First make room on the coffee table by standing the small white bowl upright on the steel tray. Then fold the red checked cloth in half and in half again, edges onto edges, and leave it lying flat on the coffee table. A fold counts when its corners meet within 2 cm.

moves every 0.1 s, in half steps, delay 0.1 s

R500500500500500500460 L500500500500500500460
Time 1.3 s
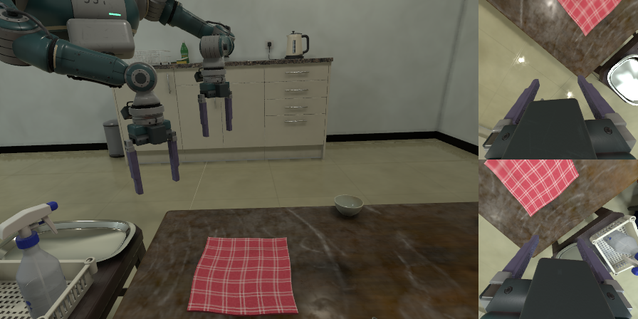C520 R451567392500600500429500430080e400487385 L482552451500600500429500430080e484484506

R500492496500498500460 L511496501499498497460
R498482490500496500460 L527490499494492493460
R497462479499494497500 L555480497489484486500
R495442469499490497500 L584470496483476479462
R493428459499488497460 L606462495480470473500
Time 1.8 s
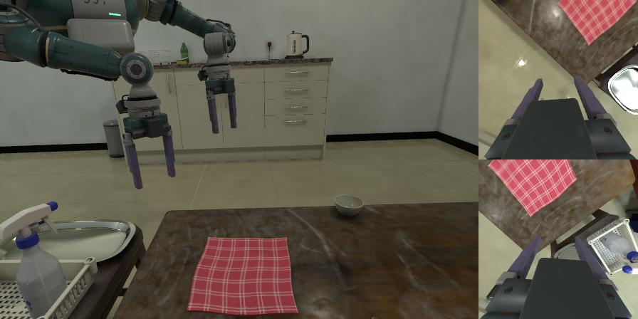C520 R451560388501600499432500427061e397484380 L492548451509599493437501423056e485481509

R495420455499486497467 L619458497477466469500
R493416455497486496500 L623454497476466466500
R493416455498486495500 L625452497476466466500
R494416453500486496500 L627452498476464466500
R494416453499484497500 L625452497476464466500
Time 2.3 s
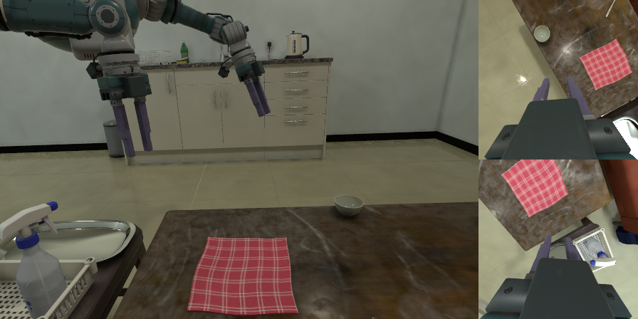C520 R449538376506600498442502419028e391473370 L524537450540590481463497407036e485476514

R494414453497484496500 L627450498476464466500
R493416455497486496500 L624450499476464466500
R491416454499486497500 L623448501477464465500
R492416452499486497500 L623448503477464465500
R493418455497486496500 L619450501476466466500
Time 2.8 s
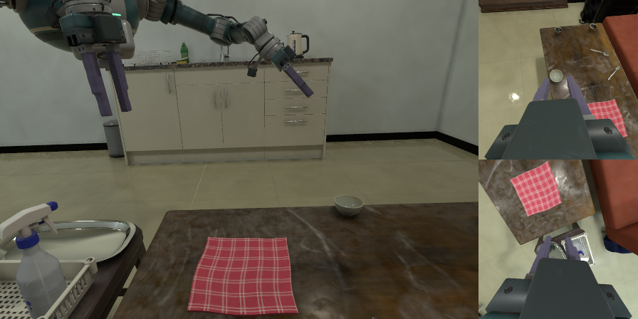C520 R447516364510599498453503412028e386462365 L556524450570569482491483402036e487478508

R494422457497486496500 L612454502477468469500
R497436465499488497500 L590462503483474474500
R498456477499492497500 L562472501489480481500
R499476488 L534486498493490488500
R498492495 L512496499
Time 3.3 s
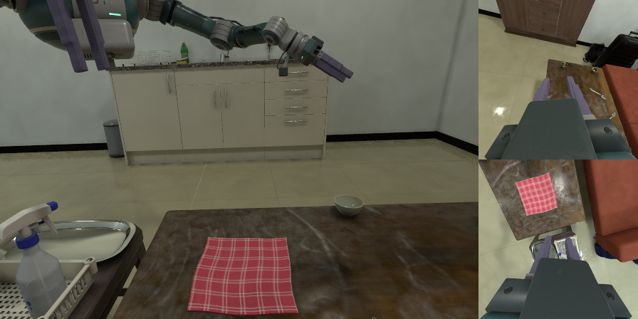C520 R446502357513599497461503408028e384455364 L577515450584553489507470405036e488481497

hold
hold
hold
R500502500 L500502500
R500508500e502510501 L500508500e503500499
R500516500e502518501 L500516500e503508499
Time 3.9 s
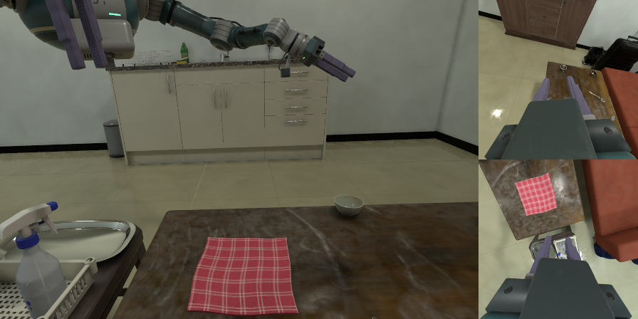C520 R446502356513599497461502408028e384455364 L577516450585552489506469405036e488481497

R500524500e502526501 L500522500e503520499
R500530500e502530501 L500530500e503530499
R500536500e502536501 L501536498e501536498
R500544500e500540500 L500544500e501540498
R500548500e500542500 L498546499e499542497
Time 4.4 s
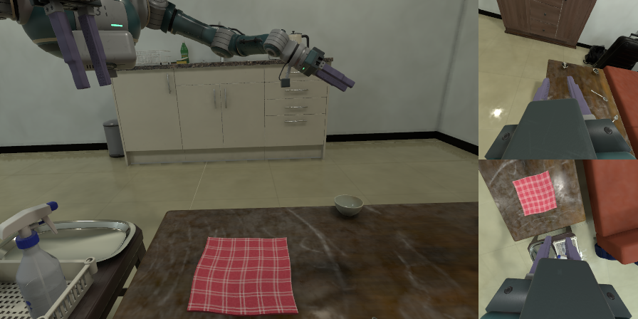C520 R446509356513599497461502408028e385461364 L577523450585552489506469405036e488487497

R500544500e500540500 L498544499e499540497
R500536500e500536500 L500538500e501536498
R500534500e500536500 L500534500e503536499
R500536500e500536500 L500536500e503538499
R500540500e502540501 L500540500e501540498
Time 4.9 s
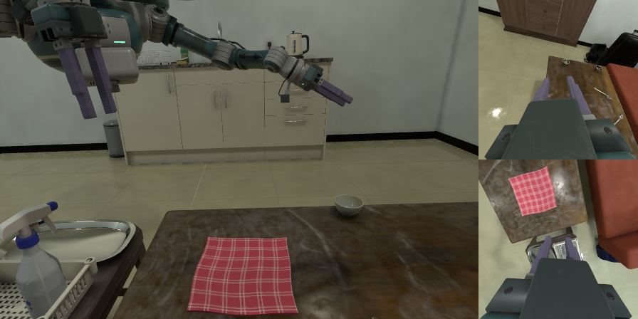C520 R446521356513599497461502408028e384474364 L577535450585552489506469405036e488499497

R500538500e502538501 L500538500e501538498
R500538500e500538500 L500536500e501538498
R500536500e500536500 L500538500e501538498
R500538500e500538500 L500540500e501538498
R500536500e500536500 L500536500e502536501
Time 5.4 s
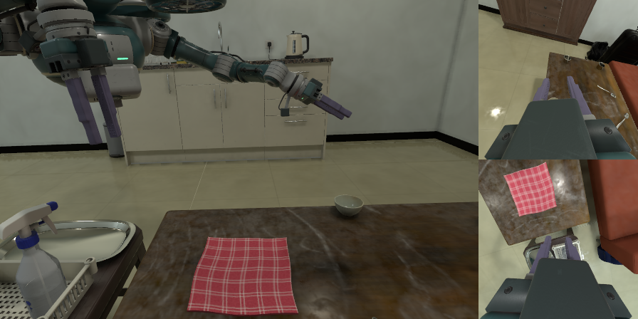C520 R446531356513599497461502408028e384484364 L577545450585552489506469405036e488509497

R500540500e500540500 L500538500e502540501
R500540500e502542501 L499540502500498500500e500542500
R500542500e500542500 L500542500e501542498
R500544500e500542500 L500544500e501542498
R500544500e500542500 L500544500e500544500
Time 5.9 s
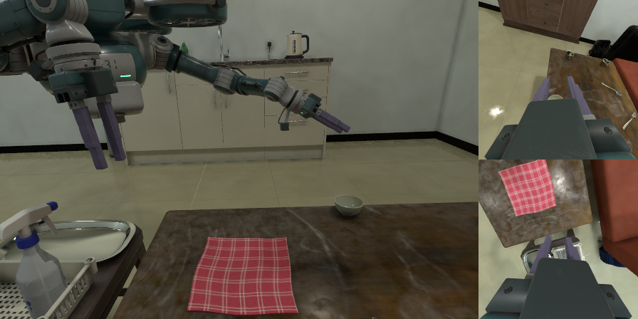C520 R446541356513599497461502408028e384492364 L577554450585552489507469405036e488518497

R500542500e500544500 L500542500e500544500
R500544500e500544500 L500544500e500544500
R500544500e500544500 L500542500e500544500
R500542500e500544500 L500542500e500542500
R498540499e500540500 L500540500e500540500
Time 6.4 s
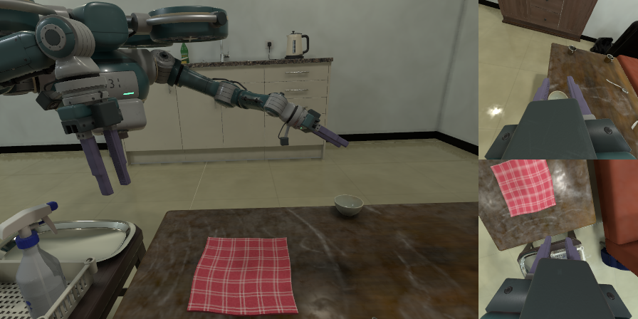C520 R446553356513599497461502408028e384506364 L577567450585552489507469405036e488531497

R500540500e500540500 L500540500e500540500
R500538500e500540500 L500540500e500540500
R500542500e502540501 L500542500e500540500
R500542500e500540500 L500542500e500540500
R500538500e502538501 L500538500e500540500
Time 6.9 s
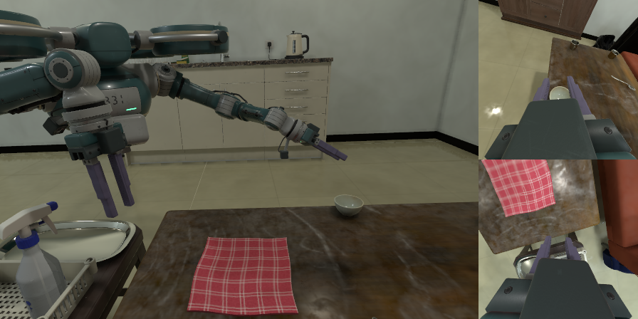C520 R446563356513599497461502408028e384514364 L577576450585552489507469405036e488539497

R500538500e502540501 L500538500e500540500
R500540500e502540501 L500540500e500540500
R500540500e500540500 L500540500e500540500
R500540500e500540500 L500540500e500540500
R500540500e500540500 L500540500e500540500
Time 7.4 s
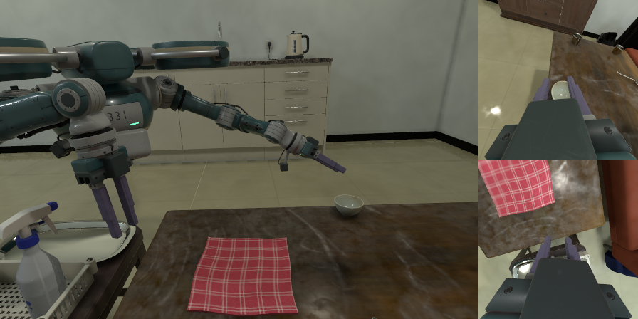C520 R446574356513599497461502408028e384526364 L577588450585552489507469405036e488552497

R500538500e500538500 L500538500e500540500
R500538500e500540500 L500538500e500540500
R500540500e500540500 L500540500e500540500
R500540500e502540501 L500540500e502540501
R500536500e502538501 L500536500e501540503
